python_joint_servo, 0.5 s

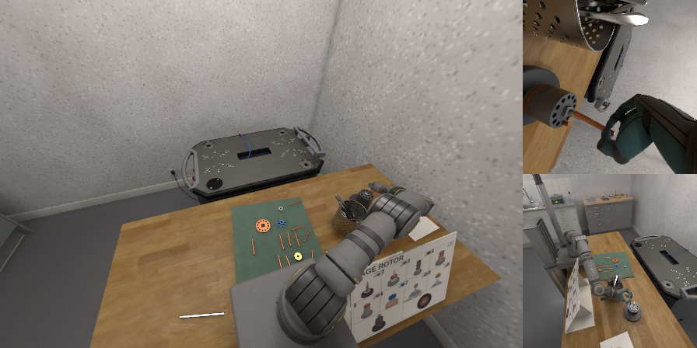R joints 70 65 -10 60 -92 -62 -5, 373 -555 186, 54 -64 -55, 77 64 2, 0, tips 15 31 91, 16 47 92, 6 38 52. Torso joints 592. Base. Camera 17 133 817, 67 -21 -71, -30 -95 0
arm.servo_j([1.215, 1.135, -0.179, 1.047, -1.598, -1.086, -0.081])
arm.gripper.move(0.000)
arm.move_thumb(0.015, 0.031, 0.091)
arm.move_index(0.016, 0.047, 0.092)
arm.move_middle(0.006, 0.038, 0.052)
torso.move(0.592)
base.move(0.000, 0.000, 0.000)

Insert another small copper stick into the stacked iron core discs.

arm.servo_j([1.215, 1.147, -0.176, 1.045, -1.590, -1.080, -0.095])
arm.move_thumb(0.016, 0.036, 0.087)
arm.move_index(0.017, 0.041, 0.089)
